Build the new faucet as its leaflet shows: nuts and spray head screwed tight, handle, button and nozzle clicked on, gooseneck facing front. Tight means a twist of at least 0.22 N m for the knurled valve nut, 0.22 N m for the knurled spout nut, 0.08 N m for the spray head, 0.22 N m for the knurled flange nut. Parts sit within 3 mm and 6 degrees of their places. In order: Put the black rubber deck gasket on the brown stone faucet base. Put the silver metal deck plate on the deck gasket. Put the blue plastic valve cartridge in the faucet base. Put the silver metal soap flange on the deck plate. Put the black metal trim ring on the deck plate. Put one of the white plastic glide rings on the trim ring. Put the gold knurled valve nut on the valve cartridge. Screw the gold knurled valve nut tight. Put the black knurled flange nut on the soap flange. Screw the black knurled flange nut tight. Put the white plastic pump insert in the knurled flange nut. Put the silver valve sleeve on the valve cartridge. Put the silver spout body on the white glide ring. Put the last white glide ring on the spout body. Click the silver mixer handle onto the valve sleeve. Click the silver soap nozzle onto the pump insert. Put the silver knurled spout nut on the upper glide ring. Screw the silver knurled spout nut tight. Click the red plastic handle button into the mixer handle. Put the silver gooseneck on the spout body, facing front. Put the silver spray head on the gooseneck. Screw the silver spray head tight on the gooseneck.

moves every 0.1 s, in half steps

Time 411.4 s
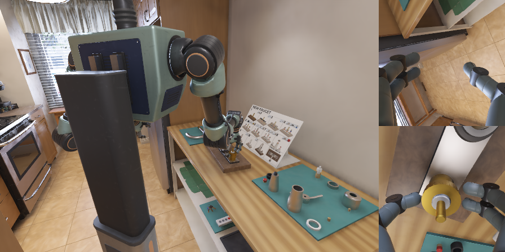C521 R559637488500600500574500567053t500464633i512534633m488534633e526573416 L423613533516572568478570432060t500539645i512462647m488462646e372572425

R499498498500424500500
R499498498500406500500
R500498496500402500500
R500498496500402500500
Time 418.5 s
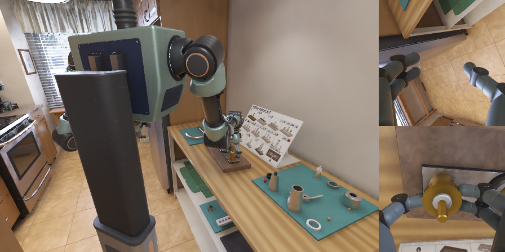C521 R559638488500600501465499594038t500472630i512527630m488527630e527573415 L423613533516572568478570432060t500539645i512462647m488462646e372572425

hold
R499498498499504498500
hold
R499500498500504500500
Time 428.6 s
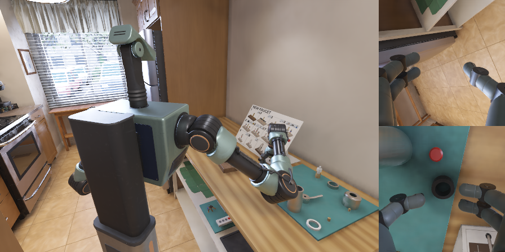C521 R601644452500600500448501585041t500470629i512529630m488529631e574607380 L423670533516572568478570432060t500539645i512462647m488462646e372629425

R500512500
R501518502
R500522500
R500520500
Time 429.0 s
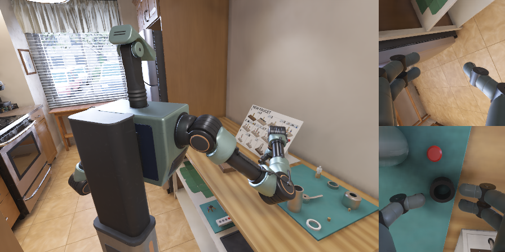C521 R602648452500600500447501585041t500470629i512529630m488529631e573609381 L423670533516572568478570432060t500539645i512462647m488462646e372629425

R499514498
R499510498
hold
R497502499
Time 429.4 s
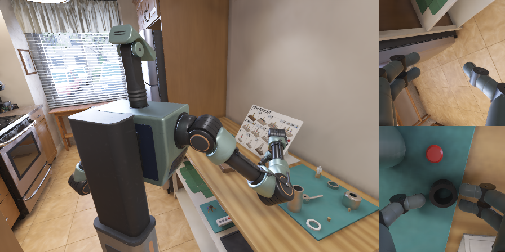C521 R602651452500600500448501585041t500470629i512529630m488529631e572610381 L423670533516572568478570432060t500539645i512462647m488462646e372629425

hold
hold
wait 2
R499500498
R499504498
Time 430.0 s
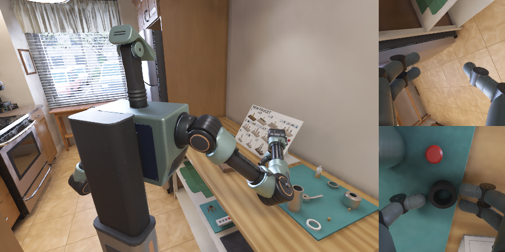C521 R602651452500600500447501585041t500470629i512529630m488529631e572610381 L423670533516572568478570432060t500539645i512462647m488462646e372629425

R497506499
R497504499
R499504498
hold
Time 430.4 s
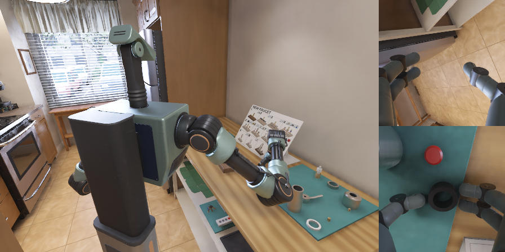C521 R602653452500600500447501585041t500470629i512529630m488529631e571611381 L423670533516572568478570432060t500539645i512462647m488462646e372629425

R499502498
hold
R497500499
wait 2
Rt500501500i500499500m500499500
Rt500505500i500495500m500495500
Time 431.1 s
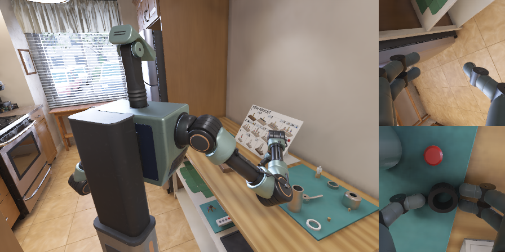C521 R602653452500600500448501585041t500470629i512529630m488529631e571611381 L423670533516572568478570432060t500539645i512462647m488462646e372629425

hold
Ri500495500m500495500
Rt500503500i500495500m500495500
Ri500495500m500495500
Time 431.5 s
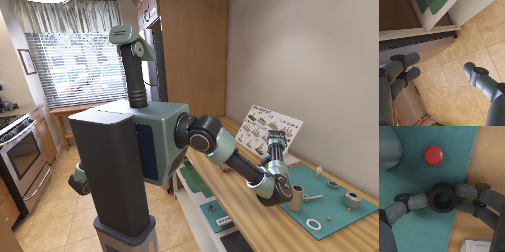C521 R602653452500600500448501585031t500475629i512523630m488523630e571611381 L423670533516572568478570432060t500539645i512462647m488462646e372629425

Rt500502500i500495500m500495500
Rt500500499i500499499m500499499
Rt500503497i500497498m500497498
Rt500507496i500495497m500495497
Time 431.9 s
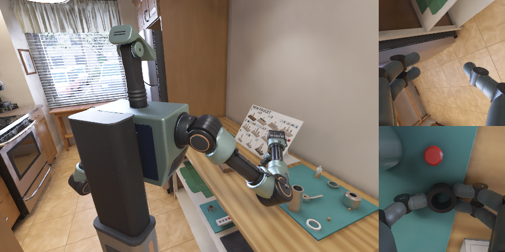C521 R602653452500600500448501585029t500475629i512521630m488521630e571611381 L423670533516572568478570432060t500539645i512462647m488462646e372629425

Rt500508497i500494498m500494498
Rt500509497i500493497m500492497
R497494499i500492497
R497490499
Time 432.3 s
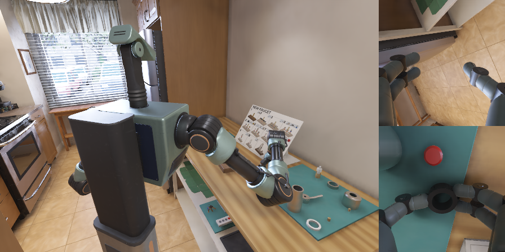C521 R602653452500600500448501585027t500477628i512521630m488521630e571611381 L423670533516572568478570432060t500539645i512462647m488462646e372629425

R499486498
R499482498
R499478498
R499478498
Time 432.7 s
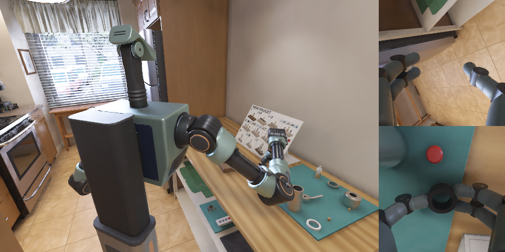C521 R602650452501600500448501585027t500477628i512521630m488521630e572610381 L423670533516572568478570432060t500539645i512462647m488462646e372629425

R497480499
R497482499
R497486499
R500490500
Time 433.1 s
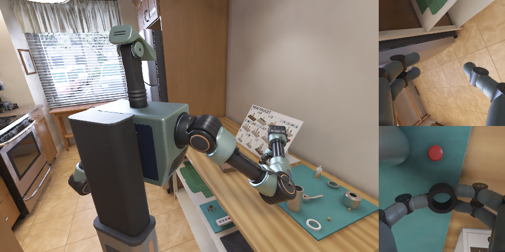C521 R602646452501600500447501585027t500477628i512521630m488521630e573608381 L423670533516572568478570432060t500539645i512462647m488462646e372629425

hold
hold
R498496501502502499500
R499490513505502496500
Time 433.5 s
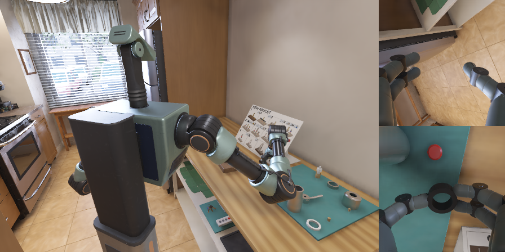C521 R602646453501600500448500585027t500477628i512521630m488521630e573608381 L423670533516572568478570432060t500539645i512462647m488462646e372629425

R500482530510504492500
R503472549514506488500
R502466562515508485500
R492466570515510489500
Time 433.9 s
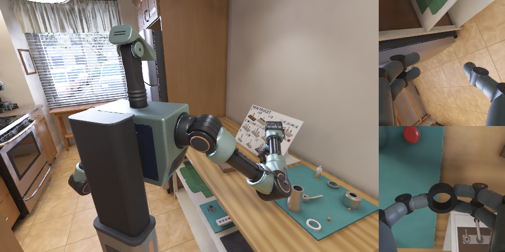C521 R603641462508599508451497587027t500477628i512521630m488521630e572611387 L423670533516572568478570432060t500539645i512462647m488462646e372629425

R481472575513510495500
R474476573510510498500
R471478572508510499500
R471480572509510501500
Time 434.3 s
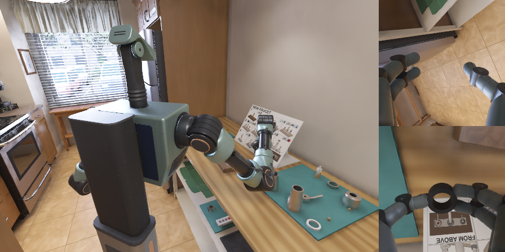C521 R599636478511598515458491590027t500477628i512521630m488521630e564615404 L423670533516572568478570432060t500539645i512462647m488462646e372629425

R473482572509508501500t500508498m500491496
R475480571509508501500
R473478572509510501500
R469476567504508500500
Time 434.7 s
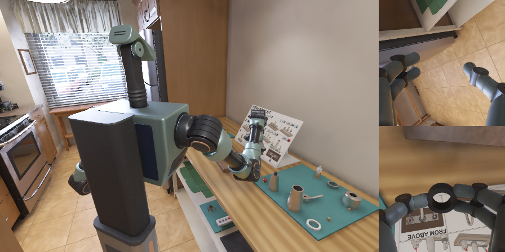C521 R594632494512597520464485592027t500477629i512521630m488521630e557614419 L423670533516572568478570432060t500539645i512462647m488462646e372629425

R466474564501504502500
R464470565499504503500
R464470565
R465468562499502503500
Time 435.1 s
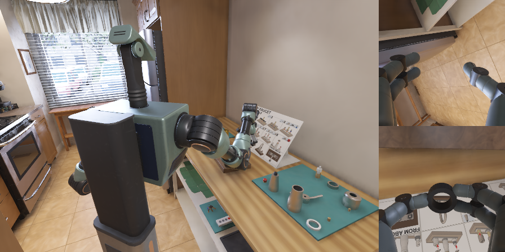C521 R587627508511598519467485593027t500477629i512521630m488521630e550609434 L423670533516572568478570432060t500539645i512462647m488462646e372629425

R468468559499502503500
R466468559499504503500
R462472561501502502500
R455480560498492501500
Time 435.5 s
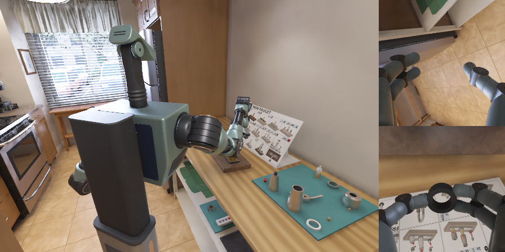C521 R580621521509598518469485594027t500477629i512521630m488521630e544600446 L423670533516572568478570432060t500539645i512462647m488462646e372629425

R450488557496480500500
R447496554496474500500
R444498553496472500500
R443502552495470498500
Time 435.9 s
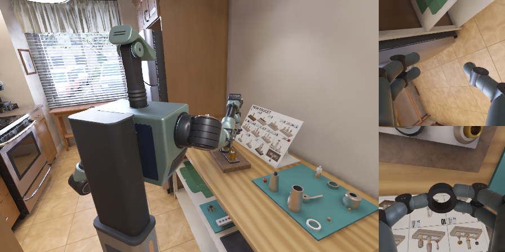C521 R570620531506599516456488589027t500477629i512521630m488521630e538591455 L423670533516572568478570432060t500539645i512462647m488462646e372629425

R444504549495470498500
R452506535496470500500
R462506518496470500500
R471508503494468502500
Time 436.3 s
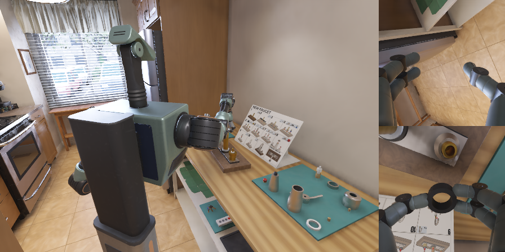C521 R558622541504599512435493576027t500477629i512521630m488521630e533582460 L423670533516572568478570432060t500539645i512462647m488462646e372629425

R476510495494470502500
R478510489494470502500
R476510488493470503500
R476508488493468503500
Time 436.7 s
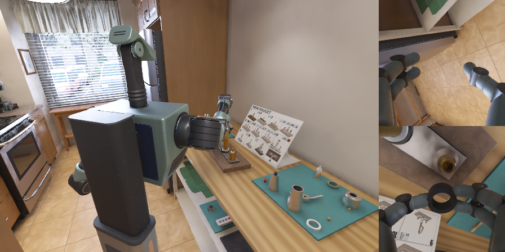C521 R554624540500600509422495562027t500477629i512521630m488521630e531582460 L423670533516572568478570432060t500539645i512462647m488462646e372629425

R476508488493468503500
R478510488493470503500
R478510489493470503500
R484516492496474502500
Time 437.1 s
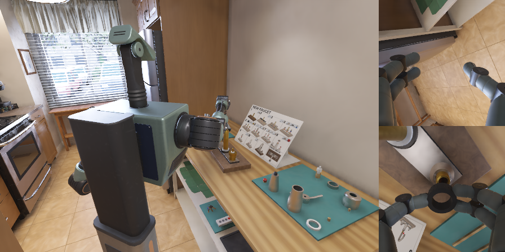C521 R548627538497600502409496541027t500477629i512521630m488521630e530581461 L423670533516572568478570432060t500539645i512462647m488462646e372629425

R488524492498476501500
R492526492500482500500
R496520495500488500500
R498512494500494500500
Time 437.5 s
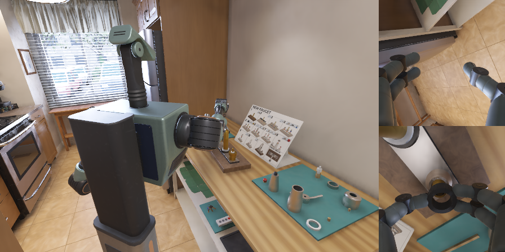C521 R546632537496600500404496528027t500477629i512521630m488521630e529583461 L423670533516572568478570432060t500539645i512462647m488462646e372629425

hold
hold
hold
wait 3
R503496497
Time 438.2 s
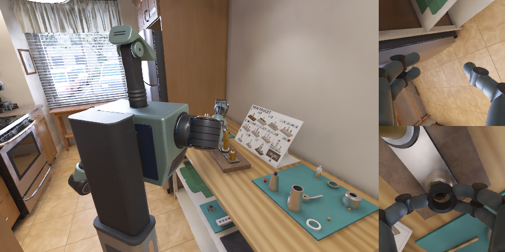C521 R546633537496600500404496527027t500477629i512521630m488521630e529584460 L423670533516572568478570432060t500539645i512462647m488462646e372629425

hold
hold
hold
R501500497500498500500
R504502498499498498500
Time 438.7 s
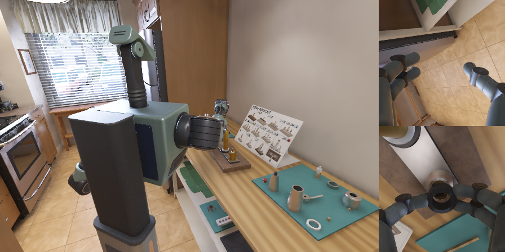C521 R547633537496600500404496527027t500477629i512521630m488521630e529583461 L423670533516572568478570432060t500539645i512462647m488462646e372629425

R506504498
R503504497
hold
R500500496
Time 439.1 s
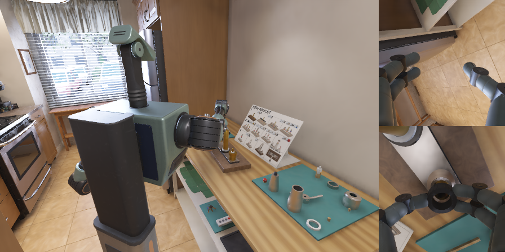C521 R547634537497600500404497527027t500477629i512521630m488521630e529582461 L423670533516572568478570432060t500539645i512462647m488462646e372629425

hold
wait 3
R498500496
R498504496
R500506496
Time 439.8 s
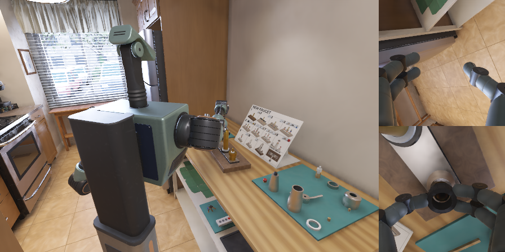C521 R547634537497600500404497527027t500477629i512521630m488521630e529583461 L423670533516572568478570432060t500539645i512462647m488462646e372629425

R501506497
R501504497
R501504497
R501504497
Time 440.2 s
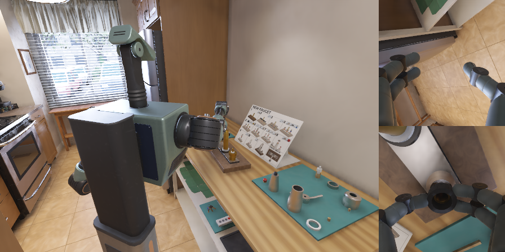C521 R547636538497600500404497526027t500477629i512521630m488521630e529583461 L423670533516572568478570432060t500539645i512462647m488462646e372629425

R500504496
R500506496
R500506496
R501504497
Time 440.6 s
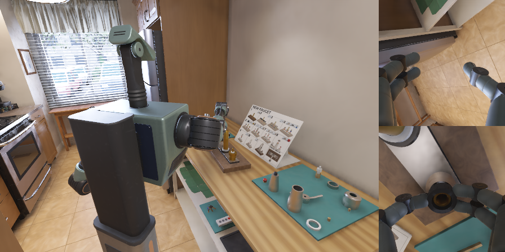C521 R547637537497600500404497526027t500477629i512521630m488521630e529583460 L423670533516572568478570432060t500539645i512462647m488462646e372629425

R500504496
R500502496
R500504496
R500504496
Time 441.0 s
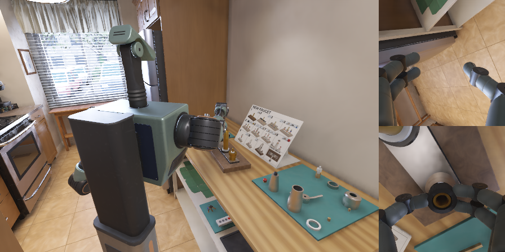C521 R547638537497600500404497526027t500477629i512521630m488521630e529583460 L423670533516572568478570432060t500539645i512462647m488462646e372629425

R500506496
R500498496
hold
hold
